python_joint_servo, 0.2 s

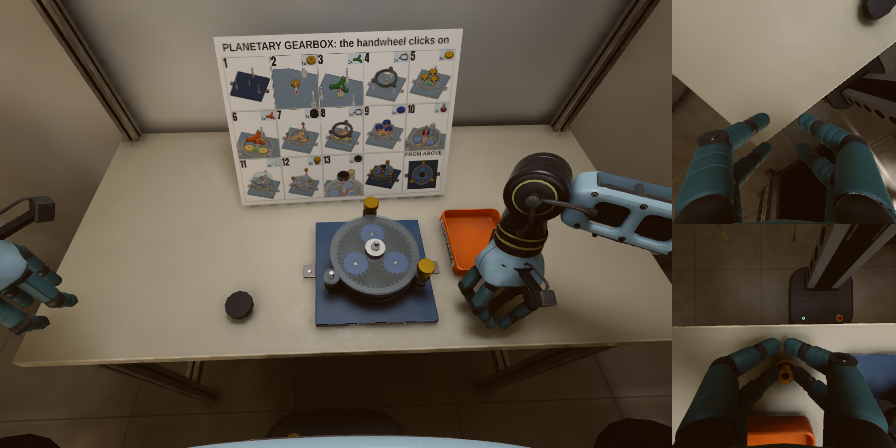R joints 71 69 -89 125 -87 93 145, 294 -250 34, -37 0 -93, 0 100 0, 3, tips 18 -11 129, 19 8 128, -19 16 131, -19 -13 131. L joints 116 108 -108 139 -90 100 -99, 289 370 134, 0 0 -100, -65 -76 0, 28, tips 19 22 131, 19 -23 131, -19 -22 131, -19 21 131. Torso joints 698. Base. Head -1 56. Camera 124 -1 537, 56 -1 -83, -2 -100 0
right.servo_j([1.242, 1.211, -1.549, 2.176, -1.517, 1.623, 2.534])
right.gripper.move(0.003)
right.move_thumb(0.018, -0.011, 0.129)
right.move_index(0.019, 0.008, 0.128)
right.move_middle(-0.019, 0.016, 0.131)
right.move_ring(-0.019, -0.013, 0.131)
left.servo_j([2.026, 1.893, -1.893, 2.429, -1.576, 1.749, -1.724])
left.gripper.move(0.028)
left.move_thumb(0.019, 0.022, 0.131)
left.move_index(0.019, -0.023, 0.131)
left.move_middle(-0.019, -0.022, 0.131)
left.move_ring(-0.019, 0.021, 0.131)
torso.move(0.698)
base.move(0.000, 0.000, 0.000)
head.move(-0.022, 0.970)

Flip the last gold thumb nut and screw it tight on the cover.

right.gripper.move(0.000)
right.move_thumb(0.018, 0.001, 0.124)
right.move_index(0.019, -0.010, 0.119)
right.move_middle(-0.019, -0.009, 0.119)
right.move_ring(-0.019, 0.011, 0.118)
left.servo_j([2.027, 1.891, -1.892, 2.431, -1.574, 1.749, -1.721])
left.gripper.move(0.034)
left.move_thumb(0.019, 0.028, 0.131)
left.move_index(0.019, -0.028, 0.130)
left.move_middle(-0.019, -0.028, 0.131)
left.move_ring(-0.019, 0.027, 0.131)
